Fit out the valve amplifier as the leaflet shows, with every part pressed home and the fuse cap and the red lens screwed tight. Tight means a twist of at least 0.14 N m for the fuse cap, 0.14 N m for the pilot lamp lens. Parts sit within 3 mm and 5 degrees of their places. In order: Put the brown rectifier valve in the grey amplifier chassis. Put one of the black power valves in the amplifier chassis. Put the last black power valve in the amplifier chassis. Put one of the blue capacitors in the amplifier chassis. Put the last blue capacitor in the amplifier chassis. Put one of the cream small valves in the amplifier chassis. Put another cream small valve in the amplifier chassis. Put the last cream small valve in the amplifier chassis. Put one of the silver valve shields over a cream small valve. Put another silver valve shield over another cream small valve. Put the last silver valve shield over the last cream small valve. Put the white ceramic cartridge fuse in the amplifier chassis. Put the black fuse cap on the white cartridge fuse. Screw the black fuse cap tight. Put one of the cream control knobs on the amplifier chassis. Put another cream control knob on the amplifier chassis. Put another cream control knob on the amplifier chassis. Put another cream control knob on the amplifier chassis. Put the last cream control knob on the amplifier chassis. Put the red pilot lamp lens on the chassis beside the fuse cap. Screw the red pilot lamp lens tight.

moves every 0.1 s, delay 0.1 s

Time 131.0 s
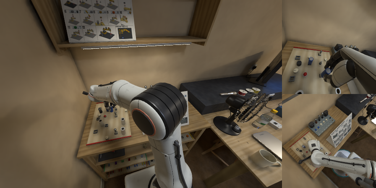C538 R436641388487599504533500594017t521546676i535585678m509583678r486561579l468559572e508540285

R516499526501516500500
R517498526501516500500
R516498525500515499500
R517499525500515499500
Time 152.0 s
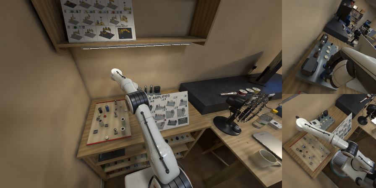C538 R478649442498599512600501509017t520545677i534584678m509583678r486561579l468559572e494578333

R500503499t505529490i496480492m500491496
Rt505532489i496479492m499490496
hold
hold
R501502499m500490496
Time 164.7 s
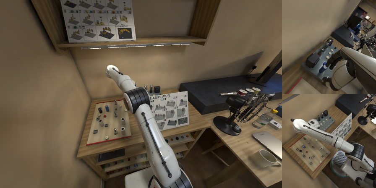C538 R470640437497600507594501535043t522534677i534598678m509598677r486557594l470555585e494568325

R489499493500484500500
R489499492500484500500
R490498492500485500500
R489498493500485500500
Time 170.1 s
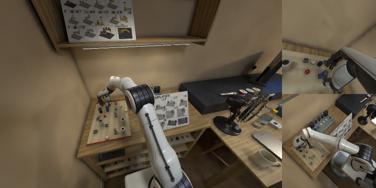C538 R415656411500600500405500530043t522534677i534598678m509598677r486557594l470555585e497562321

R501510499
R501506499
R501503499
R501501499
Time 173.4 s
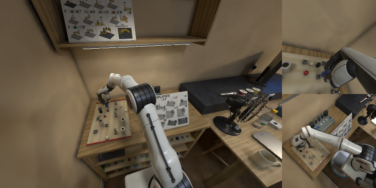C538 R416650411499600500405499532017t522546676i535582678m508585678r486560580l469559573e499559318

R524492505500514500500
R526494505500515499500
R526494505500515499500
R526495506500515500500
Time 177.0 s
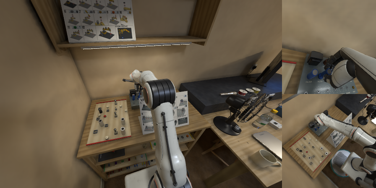C538 R492647446501600500523500597017t522546676i535582678m508585678r485561580l469559572e514553317

R500500499500501500500
R500501499500502501500
R499501499
R499501499499502501500
R499501499
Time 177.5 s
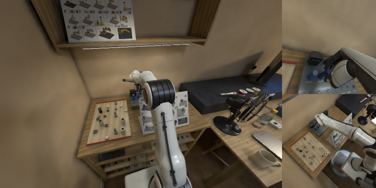C538 R492648446500600500525500597017t522546676i535582678m508585678r485561580l469559572e514553317

R500501499
R501501499
R501501499
R500501499
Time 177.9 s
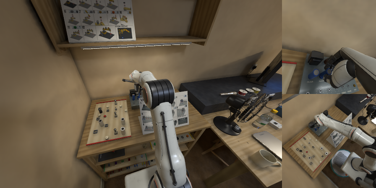C538 R491649446499600499526501596017t522546676i535582678m508585678r485561580l469559572e514554318

R500501499
hold
R501501499500500501500
R501502499
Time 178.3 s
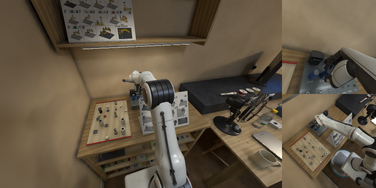C538 R491650446499600499526501596017t522546676i535582678m508585678r485561580l469559572e514554318

R501499499500500500500
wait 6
R501500499
R501502499
R501503499
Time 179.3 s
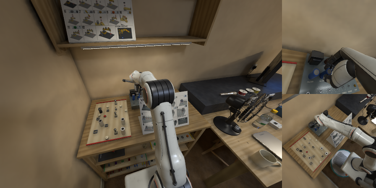C538 R491650446499600499526501597017t522546676i535582678m508585678r485561580l469559572e514554318

hold
R500501499i496483494
R500502499
hold
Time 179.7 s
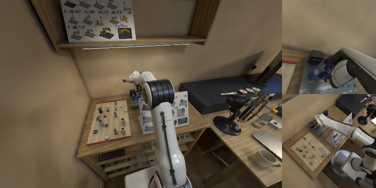C538 R490650447499600499526501596017t522546676i535582678m508585677r485561580l469559572e513554319

R500502499
R500503499
hold
R501500498
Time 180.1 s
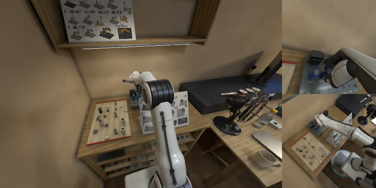C538 R490651447499600499526501596017t522546676i534582678m508585677r485561580l469559572e512554319

R501500499
R500501500
R500502500
R500502499
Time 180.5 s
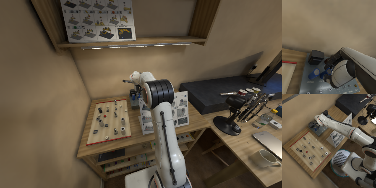C538 R491651446499600499526501596017t522546676i534582678m508585677r485561580l469559572e514554318

R501503499
R501504499
R501505499
R500505499
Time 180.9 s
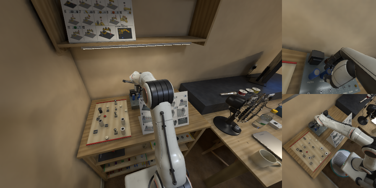C538 R490651447499600499526501596016t522546676i534582678m508585677r485561580l469559572e512554320

R500506499
R501508499499500500500
R501508498498501500500
R501509498498501500500
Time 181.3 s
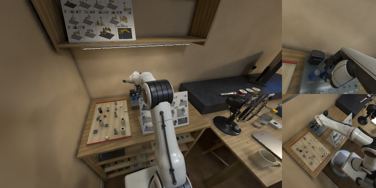C538 R492653447499600499526501597016t522546676i534582678m508585677r485561580l469559572e515556320

R500508499498500499500
R500508499498500499500
R500509498
R501510498
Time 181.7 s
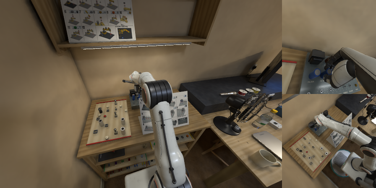C538 R492654447500600496527503596016t522546676i534582678m508585677r485561580l469559572e514557321

R501511498
R500499500500500500500
hold
hold
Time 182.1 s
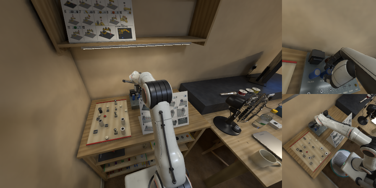C538 R493653449500600496527503596017t522545676i534582678m508585677r485561580l469559572e515556322

hold
hold
R500499499
R500498499
hold
R501497499
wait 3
R500497500
hold
hold
R501499499
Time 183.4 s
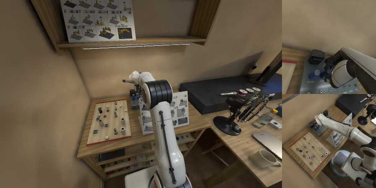C538 R491652446500600497527503596017t522546676i534582678m508585678r485561580l469559572e513555320

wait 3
Rt502526491i497486495m500487494
Rt501511497i499494498m500495498
Rt500499500i500501500m500501500
R500499499t500499500
Rt500499500i499502500m500502500
Rt500499500i500502500m500502500
Rt500496500i500505500m500504500r500500501l500500501
Rt500491500i500513500m500509500r500498506l500500504
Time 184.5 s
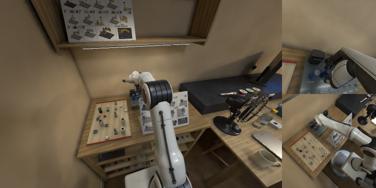C538 R491652446500600497527503596022t522543677i534585679m509588678r485561580l469559572e513555320

Rt500494500i499510500m500506500r500498505l501497507
Rt500498500r500498509l502495506
Rt500502500i499500500l501498506
Rr500499507l501499505
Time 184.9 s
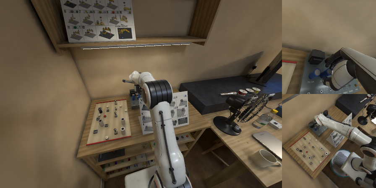C538 R491652446500600497527503596038t521536677i534596679m509595678r486558588l469555580e513556320

Rr500500503
Rr500500502l501500502
Rr500500501
Rl500500501
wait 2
R501494499
R500489499
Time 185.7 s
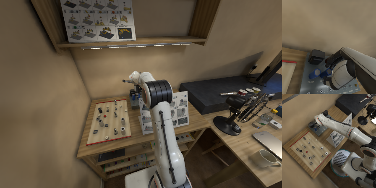C538 R491652446500600497527503596036t522538677i533595679m509595678r486558593l470555585e513556320

R500480500
R500474499
R495473497500496500500
R488479495501493501500
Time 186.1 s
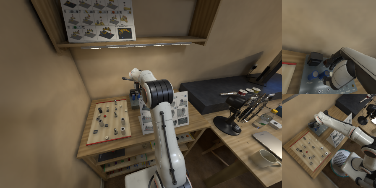C538 R491645446500600497527503596036t522538677i533595679m509595678r486558593l470555585e514554318

R482489494502489502500
R478496493502486502500
R476500492502486502500
R475500491503485502500
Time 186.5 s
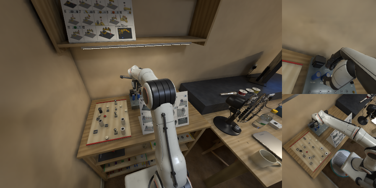C538 R485639445499600499515502599036t522538677i533595679m509595678r486558593l470555585e514552315

R476499491503485503500
R476499490502486503500
R476499490502486503500
R475499491503485503500
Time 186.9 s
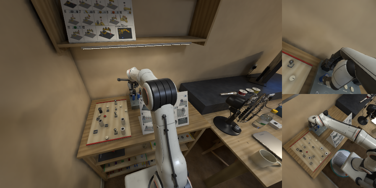C538 R472639441496600502490498599036t522538677i533595679m509595678r486558593l470555585e513550312

R476500492503485503500
R475501493502485503500
R473503495501485504500
R471505497500485504500
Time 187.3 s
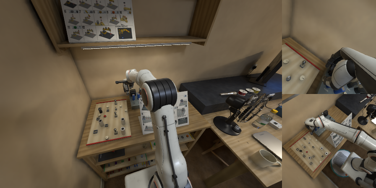C538 R461640438493600505468493594036t522538677i533595679m509595678r486558593l470555585e513549311

R470507499500485504500
R469507500500485505500
R469506500500486505500
R469506500500486504500
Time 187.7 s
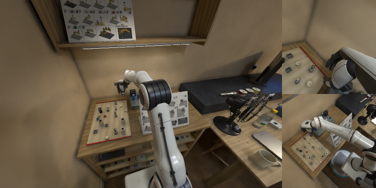C538 R448642437488599503447492585036t522538677i533595679m509595678r486558593l470555585e510554317

R470508500500485504500
R472511500500486504500
R479517500500488504500
R486521499500491503500
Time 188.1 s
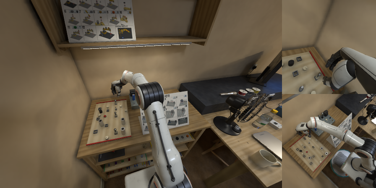C538 R435646437484599500431489571036t522538677i533595679m509595678r486558593l470555585e506561324

R494520499500494502500
R498513499500496501500
R501506499
R501502499
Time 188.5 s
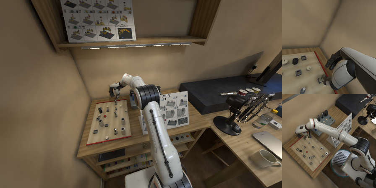C538 R430653437483598498424488564036t522538677i533595679m509595678r486558593l470555585e505567329

hold
hold
hold
R502501499
R502504499
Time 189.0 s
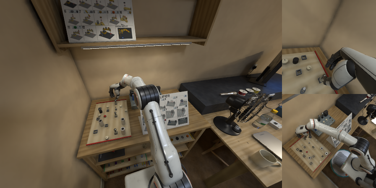C538 R430655437482598498424488563036t522538677i533595679m509595678r486558593l470555585e505567329

R502509500499500501500
R503514500
R503516499
R501514499
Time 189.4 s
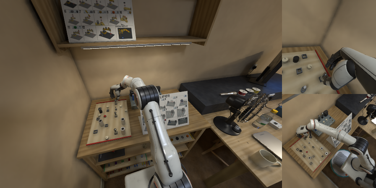C538 R431659437482598497424488563036t522538677i533595679m509595678r486558593l470555585e505568331

R501510499
R501507499
hold
hold
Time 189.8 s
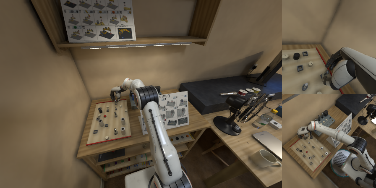C538 R431664437482598497424488563036t522538677i533595679m509595678r486558593l470555585e504570332

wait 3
Rt500505500i500493499m500495500
hold
Rt500505500i500494500m500495500
Rt500504500i500496500m500495500
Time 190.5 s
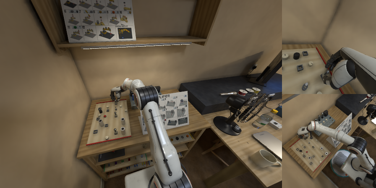C538 R431664437482598497424488563028t522541677i533590678m508591678r486558593l470555585e504570332

Rt500504500i500496500m500495500
Rt500504500i500495500m500495500
Rt500504500i500495500m500495500
Rt499504500i500495500m500495500
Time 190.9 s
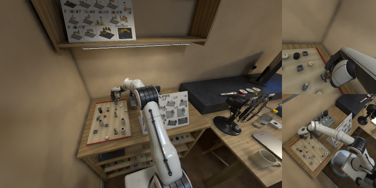C538 R431664437482598497424488563018t522546677i533585678m508585678r486558593l470555585e504570332

Rt499500500i500500499m500495500
Rm500495500
Rt501505499i500497499m500499499l501500499
Rt501507498r500500497l501501497
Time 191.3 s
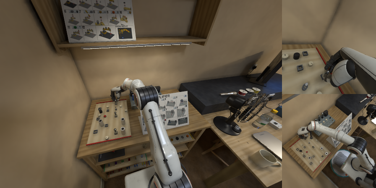C538 R431664437481598497424488563014t521546677i534583678m509581679r486558593l470555585e504570332

Rr500500496l501501496
Rt500505499m500499499r500500496
Rm500498499r500501496l500501497
hold
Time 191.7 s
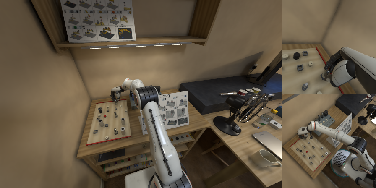C538 R431664437482598497424488563013t521548676i534582678m509582678r486558590l470556581e504570332

hold
R501498499t501510497i498494498m500496498r500500499l500500499
R501497499t502518495i498490497m500492497r500501498l500500498
R501495499t503524492i497487496m500489495r500501496l500501497
